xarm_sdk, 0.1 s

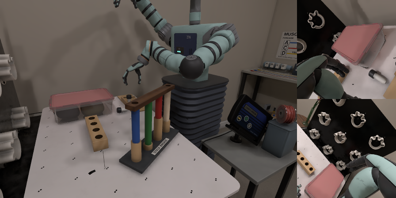R 428 -68 557, 0 0 -100, 100 0 0, 81, tips 13 -10 103, 18 89 104, 3 89 105. L 431 -19 185, 1 1 -100, -95 30 -1, 57, tips 12 -5 105, 17 -74 106, 4 -74 105. Base. Camera 814 762 429, -49 -79 -36, -85 52 1
right.set_servo_cartesian([428.0, -68.5, 557.0, -179.8, 0.0, 90.0])
right.set_gripper_position(850)
right.move_thumb(12.6, -10.3, 103.3)
right.move_index(17.8, 89.0, 104.3)
right.move_middle(3.4, 89.5, 105.3)
left.set_servo_cartesian([430.7, -19.1, 185.4, -179.5, 0.6, -107.4])
left.set_gripper_position(597)
left.move_thumb(12.1, -4.6, 104.5)
left.move_index(17.4, -73.8, 105.6)
left.move_middle(3.9, -73.7, 105.0)
base.move(0.0, 0.0, 0.0)

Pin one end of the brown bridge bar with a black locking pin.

right.set_servo_cartesian([427.9, -68.8, 556.9, -179.8, -0.1, 90.0])
left.set_servo_cartesian([418.3, -70.1, 168.8, -179.7, 0.2, -99.4])
left.set_gripper_position(603)
left.move_thumb(12.2, -4.7, 104.5)
left.move_index(17.4, -74.0, 105.6)
